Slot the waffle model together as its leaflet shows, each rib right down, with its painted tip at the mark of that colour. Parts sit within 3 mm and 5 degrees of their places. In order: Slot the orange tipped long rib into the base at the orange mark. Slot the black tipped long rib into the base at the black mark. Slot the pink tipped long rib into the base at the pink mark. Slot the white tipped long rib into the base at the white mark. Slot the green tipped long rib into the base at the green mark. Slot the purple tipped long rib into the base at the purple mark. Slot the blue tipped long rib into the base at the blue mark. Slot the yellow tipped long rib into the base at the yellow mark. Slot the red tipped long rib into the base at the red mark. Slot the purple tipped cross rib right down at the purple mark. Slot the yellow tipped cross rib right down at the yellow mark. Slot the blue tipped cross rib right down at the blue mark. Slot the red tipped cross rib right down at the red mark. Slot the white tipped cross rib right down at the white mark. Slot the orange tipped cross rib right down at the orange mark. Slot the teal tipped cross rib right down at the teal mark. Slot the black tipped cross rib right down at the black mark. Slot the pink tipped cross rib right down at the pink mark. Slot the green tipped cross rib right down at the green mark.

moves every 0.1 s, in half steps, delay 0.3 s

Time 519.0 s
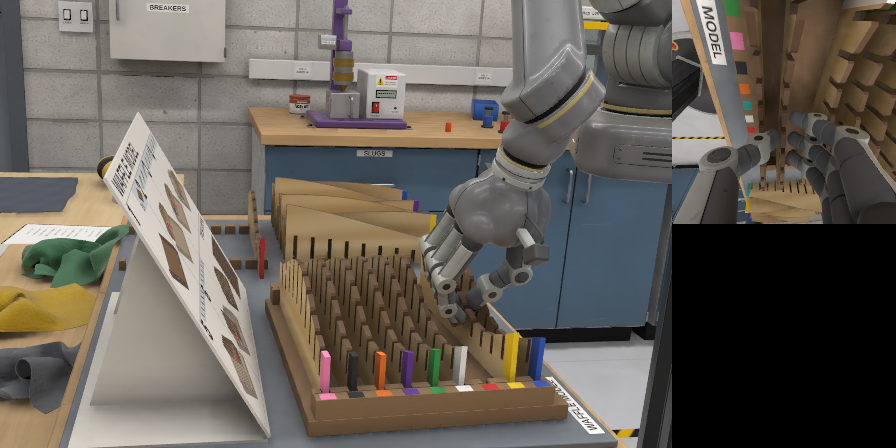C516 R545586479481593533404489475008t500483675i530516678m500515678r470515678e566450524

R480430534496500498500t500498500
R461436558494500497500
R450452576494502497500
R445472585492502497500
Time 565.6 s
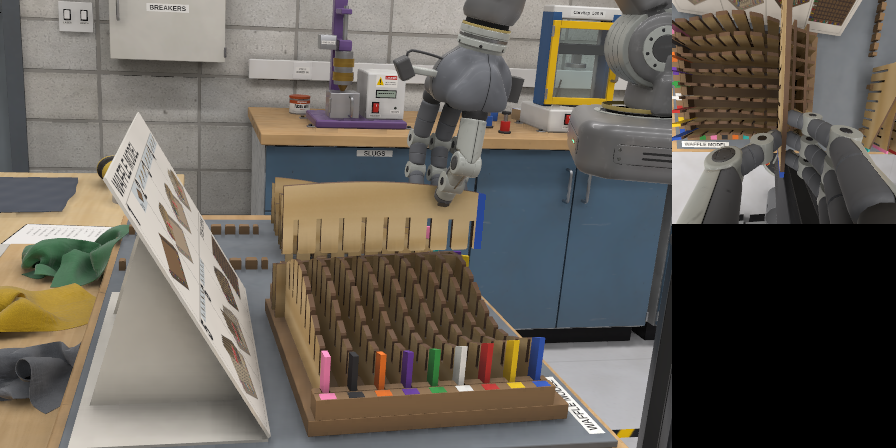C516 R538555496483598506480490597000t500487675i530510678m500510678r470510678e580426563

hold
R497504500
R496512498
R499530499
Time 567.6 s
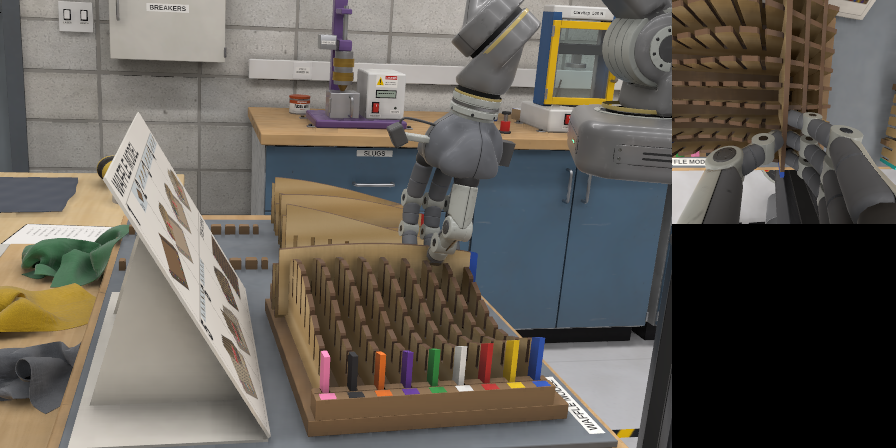C516 R537575495483598507480490597000t500489675i530510678m500510678r470510678e567435556

Rt500501500i500499500m500499500r500499500
Rt500499500i500501500m500501500r500501500
Rt500498500i500502500m500502500r500502500
Rt500497499i500503499m500503499r500503499
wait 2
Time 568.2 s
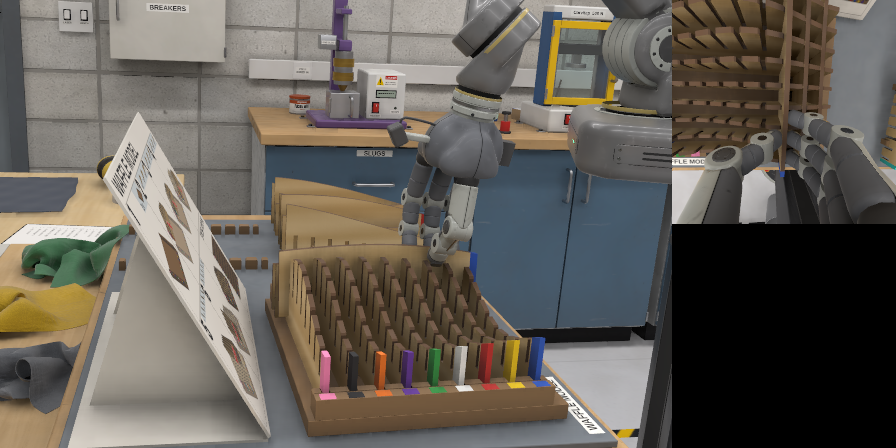C516 R537575495483598506480490597002t500486676i530512679m500512679r470512678e568435556

Ri500502500m500503500r500502500
hold
Rt500499501
Rt500498501
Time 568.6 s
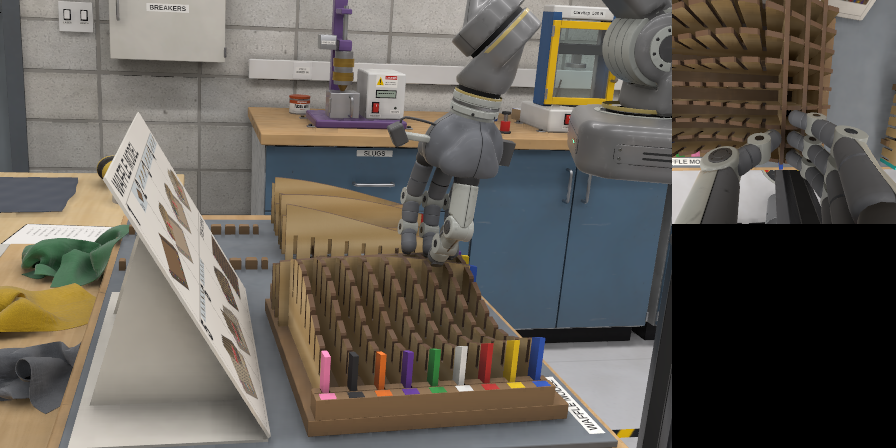C516 R537575495483598506480490597008t500484675i530515678m500515678r470515678e568435556

hold
Rm500499499
R498488504t500497500i500503500m500502499r500503500
R495468510
R489462532i500502500m500502500
R480474564
R473488587499502499500
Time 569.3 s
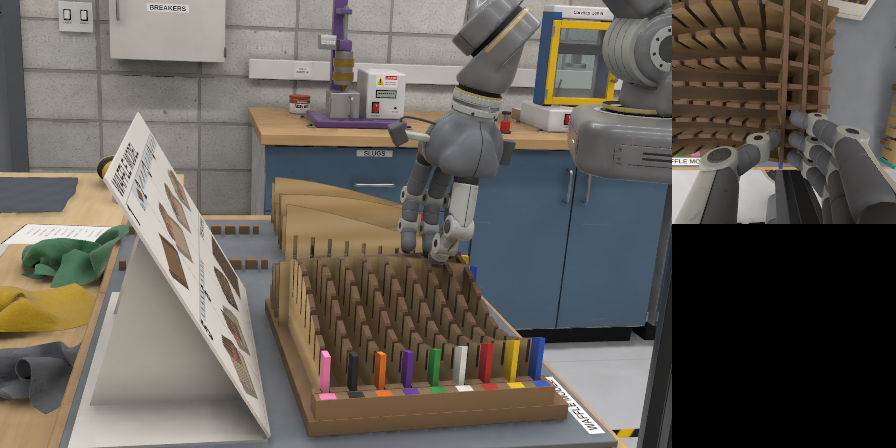C516 R537574496483598506480490597011t500482676i530516678m500516678r470516678e568434557

R472496594
R473500595500502497500e516488553
R473500595e516492553
R470500598e519492548
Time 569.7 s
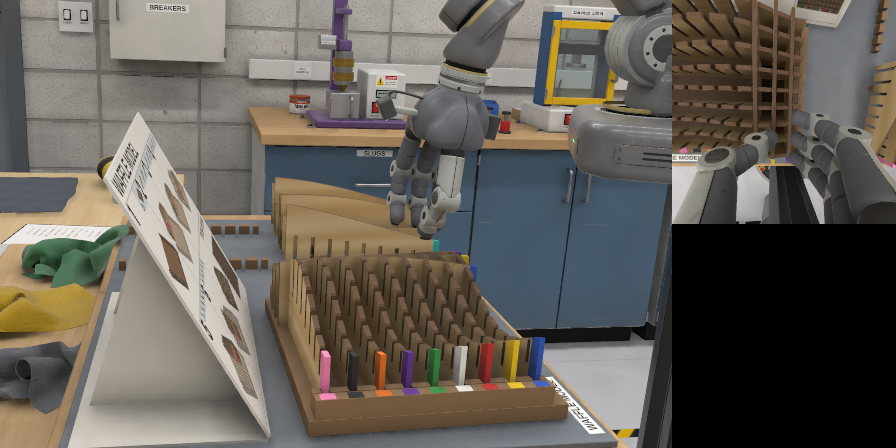C516 R533568508483598506480491598015t500480675i530518678m500518678r470519678e575429565

R472502596e518494543
R473502595499502499500
R472502596
R472502596
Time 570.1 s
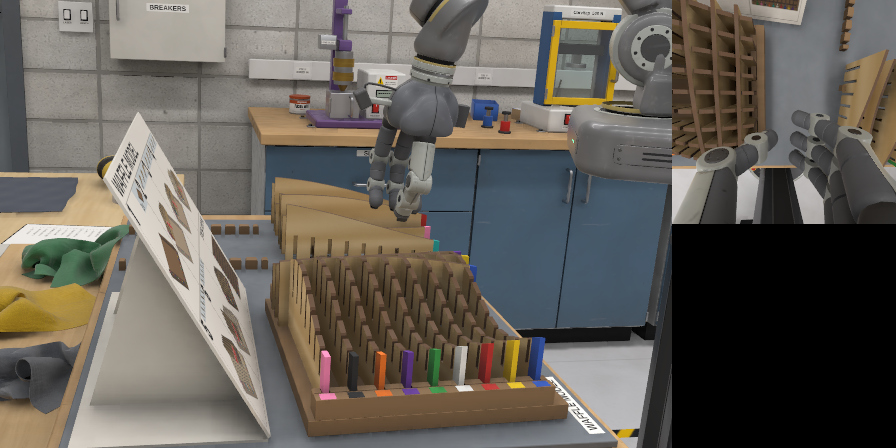C516 R526568529484599506481491598015t500480675i530518678m500518678r470519678e579426577

R473504592
R475504591501502499500
R472506594e502510550
R469508596500502500500
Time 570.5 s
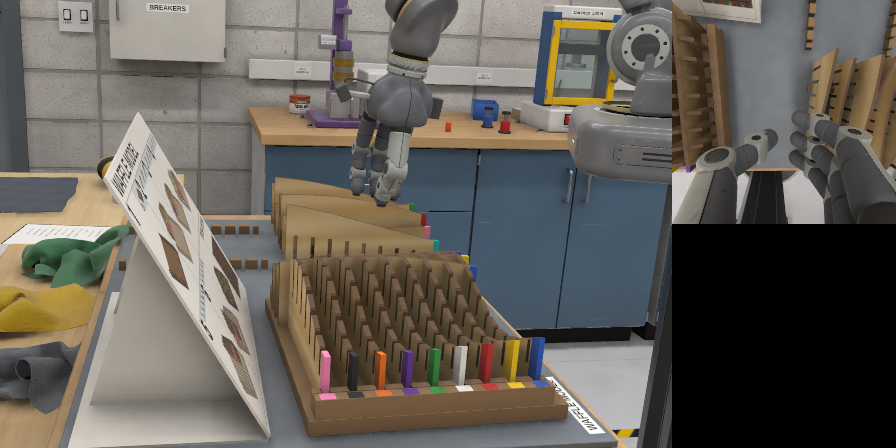C516 R520569551485599505481492598015t500480675i530518678m500518678r470519678e583426586

R470512595
R475512582
R483510564500502500500
R487508545
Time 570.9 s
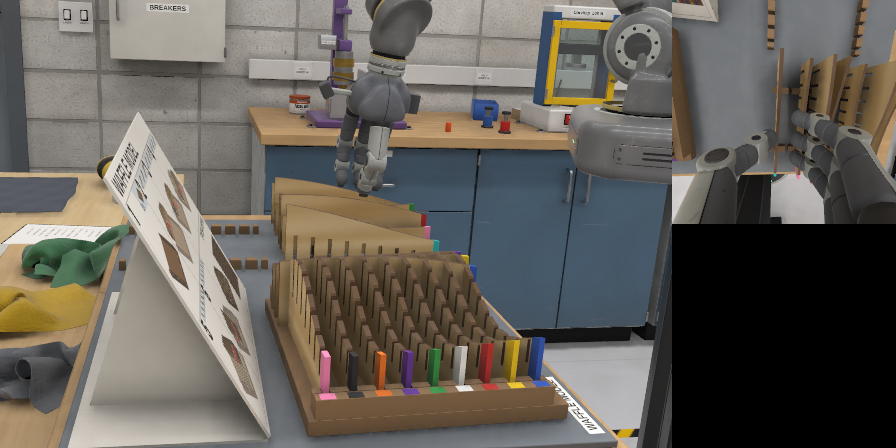C516 R513571574486599505483493598015t500480675i530518678m500518678r470519678e583429599

R492508527
R497506511
R500502503
hold
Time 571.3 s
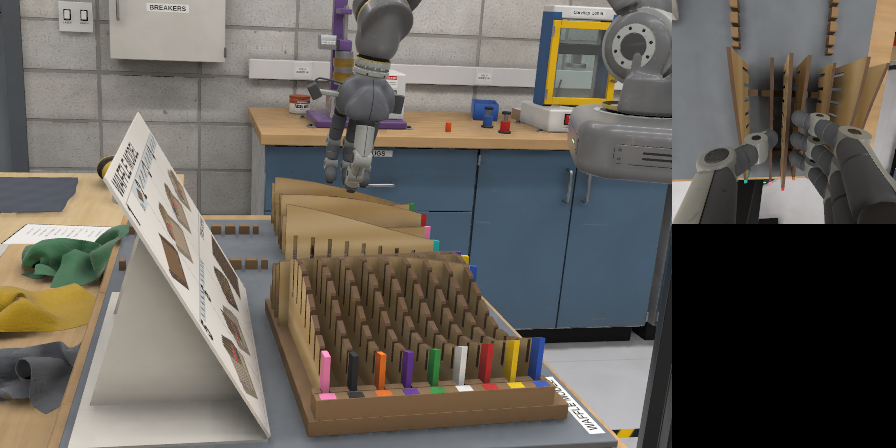C516 R509573587486599504483493598015t500480675i530518678m500518678r470519678e582432605

hold
hold
R500500500
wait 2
R500516500499500499500
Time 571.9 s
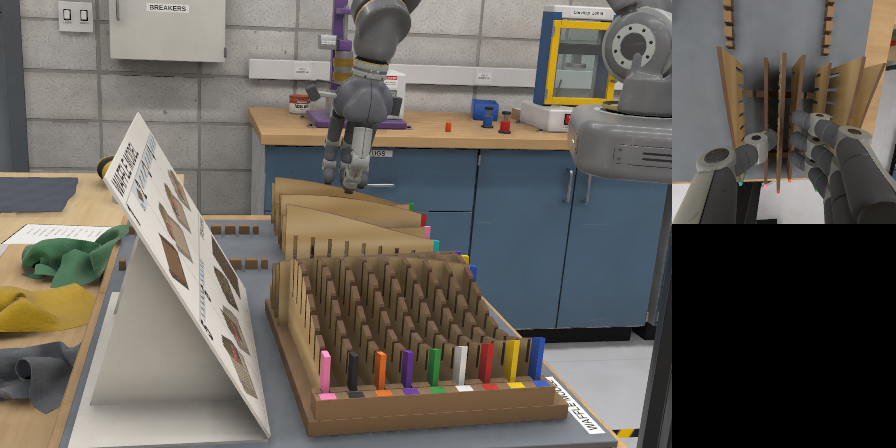C516 R509574588486599505483493598015t500480675i530518678m500518678r470519678e582432605

R500530500
R500534500e478518512
R501530499
R501522499
R500514500
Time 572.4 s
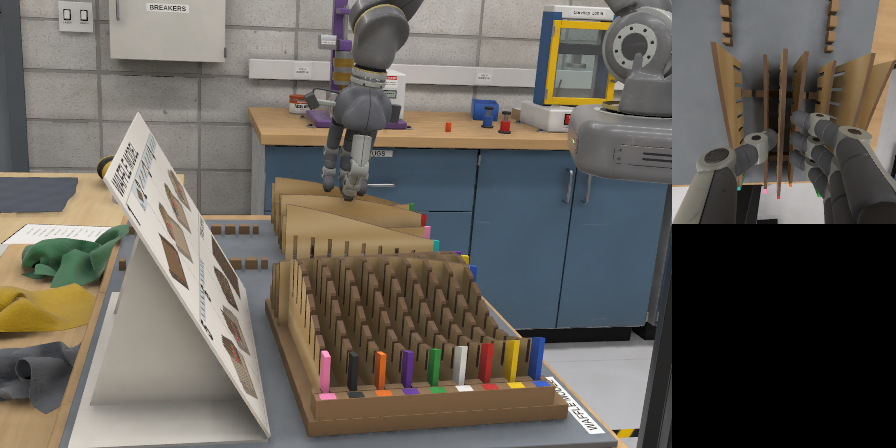C516 R509579588487599504483494598015t500480675i530518678m500518678r470519678e578435606

hold
R501502501
hold
hold
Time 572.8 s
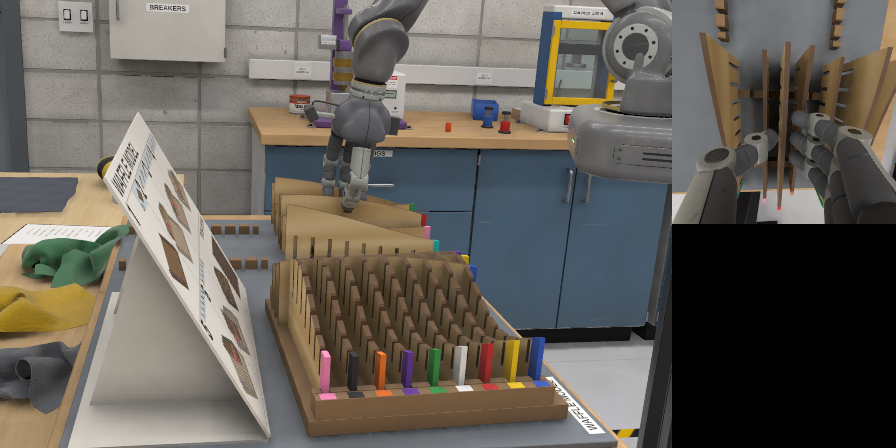C516 R509582588487599504483493598015t500480675i530518678m500518678r470519678e576436607

hold
Rt500504500i500495500m500496500r500496500
hold
Ri500495500m500496500r500496500
Rt500504500i500495500m500496500r500496500
